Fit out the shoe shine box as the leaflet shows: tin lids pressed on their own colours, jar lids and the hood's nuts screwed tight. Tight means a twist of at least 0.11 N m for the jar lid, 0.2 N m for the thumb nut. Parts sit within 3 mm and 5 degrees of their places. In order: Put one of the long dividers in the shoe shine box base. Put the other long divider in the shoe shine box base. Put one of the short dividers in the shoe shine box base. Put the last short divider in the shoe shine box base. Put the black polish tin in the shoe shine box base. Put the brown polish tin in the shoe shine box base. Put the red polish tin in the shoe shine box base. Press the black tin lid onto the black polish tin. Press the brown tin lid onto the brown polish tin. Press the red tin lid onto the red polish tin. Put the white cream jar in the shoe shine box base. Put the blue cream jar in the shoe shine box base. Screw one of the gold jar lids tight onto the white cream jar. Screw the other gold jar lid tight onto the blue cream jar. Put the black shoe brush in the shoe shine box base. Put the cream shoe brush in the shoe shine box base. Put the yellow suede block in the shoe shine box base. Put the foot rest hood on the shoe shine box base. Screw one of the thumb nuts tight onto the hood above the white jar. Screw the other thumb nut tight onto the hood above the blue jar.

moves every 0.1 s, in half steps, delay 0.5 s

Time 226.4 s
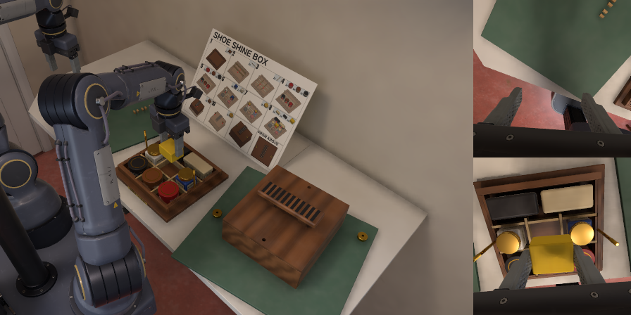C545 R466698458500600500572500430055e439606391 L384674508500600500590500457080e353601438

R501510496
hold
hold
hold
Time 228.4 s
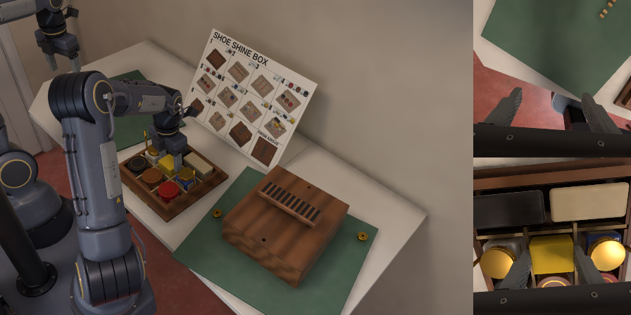C545 R464715460500600500574500433055e439612400 L384674508500600500590500457080e353601438

hold
hold
hold
hold
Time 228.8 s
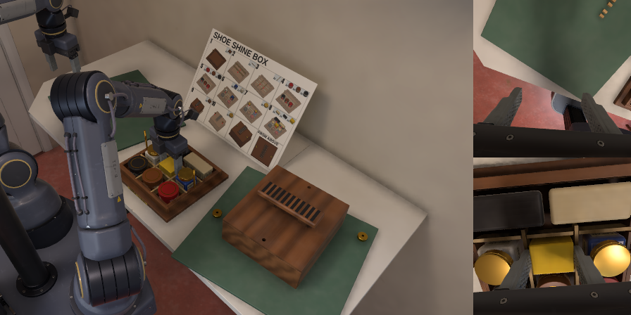C545 R464717460500600500574499432060e439613401 L384674508500600500590500457080e353601438

R500482497
R501462496e495488483
R506442494500504500500e495484474
R514430492500510500509e500480469
R530422482500518500500e508476462
R544418471500526500500e513474459
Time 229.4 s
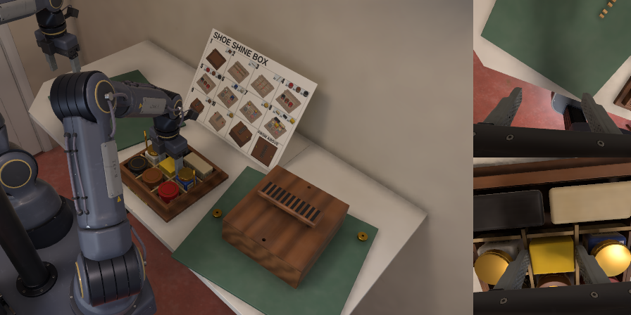C545 R464717460500600500574499433063e439613401 L384674508500600500590500457080e353601438

R557426461500530500500e516478459
R563438456500534500500
R567450454500536500500
R571454453500536500500
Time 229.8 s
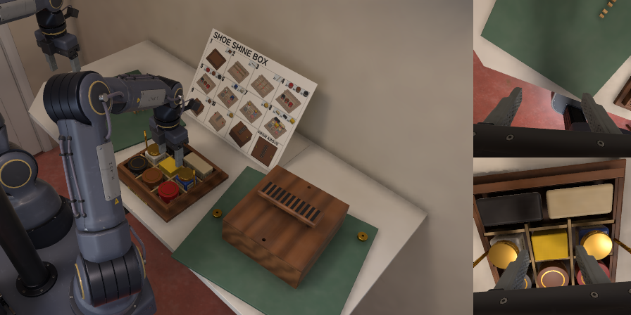C545 R466706459501600500571499430063e438609396 L384674508500600500590500457080e353601438

R570462454500534500500
R569468456500536500500
R568474459500536500500e516498499
R571478461500534500500
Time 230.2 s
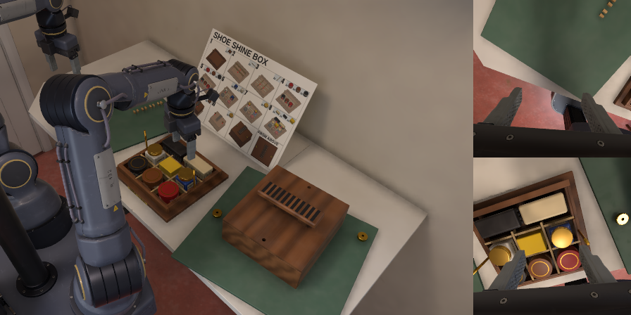C545 R477690452500600500554500416072e442604387 L384674508500600500590500457080e353602438

R568482461499534499500
R567484457499536499500
R566488459500534500500
R571490456500534500500
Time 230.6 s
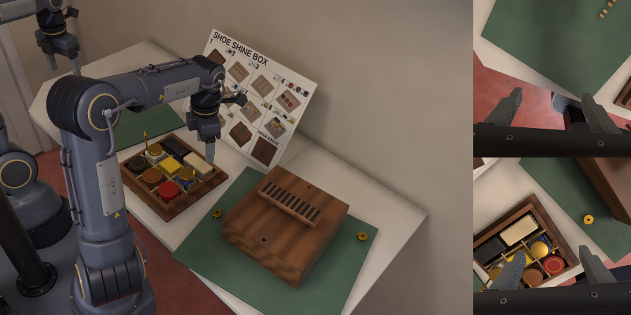C545 R493682442500600500529500404072e447602382 L384674508500600500590500457080e353602438

R570494454500536500500
R566500453500536500500
R564504457500534500500
R566508459501534499500e531514523
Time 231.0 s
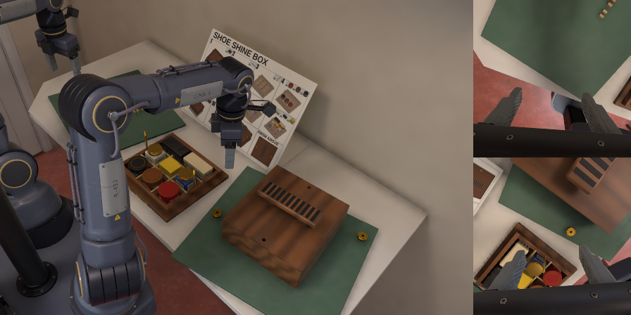C545 R508677434500600500503500400072e451601382 L384674508500600500590500457080e353601438

R564512460501534499500
R564514460499534499500
R557518464500530500500
R550522471500524500500
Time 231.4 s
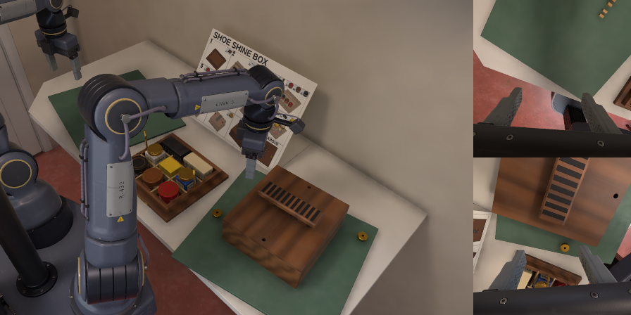C545 R523676425500600500476500403072e458602384 L384674508500600500590500457080e353601438

R531528481500516500500
R517532489
R506528494501504499500
R501520496
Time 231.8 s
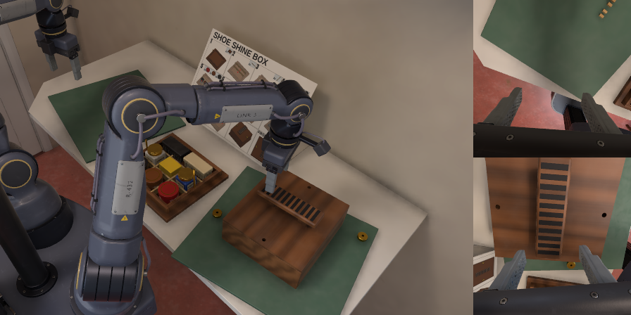C545 R539679416500600500449499414072e468607389 L384674508500600500590500457080e353602438

hold
hold
R499500499
hold
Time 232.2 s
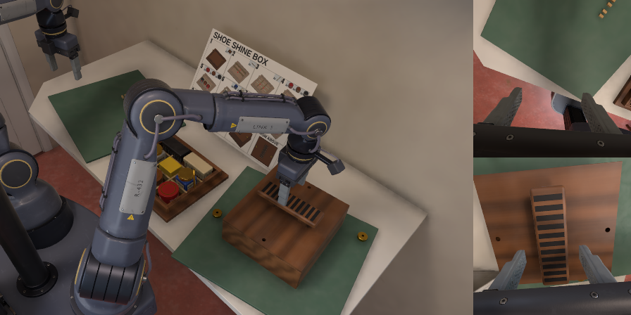C545 R545685412499600500441499419072e472609391 L384674508500600500590500457080e353602438

hold
R499510496500498500500
R500522494
R500526494499498499500
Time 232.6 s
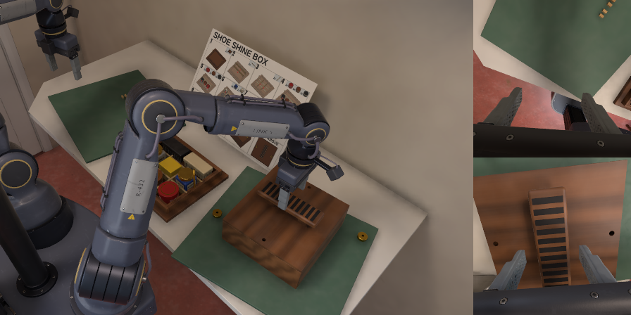C545 R546688412500600500440500420072e473609392 L384674508500600500590500457080e353602438

R500524497
R499522499
R500522497
R500516497
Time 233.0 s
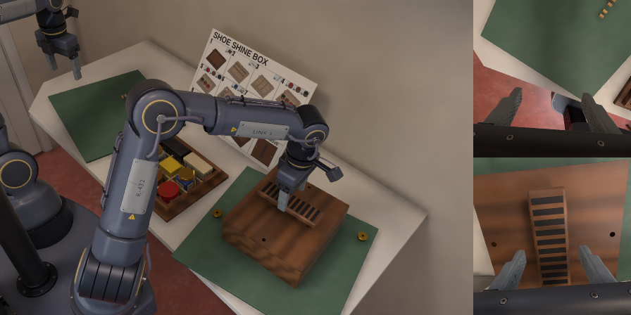C545 R545690412500600500441500420072e473609392 L384674508500600500590500457080e353602438

R500510497
hold
hold
R499500499500500500460
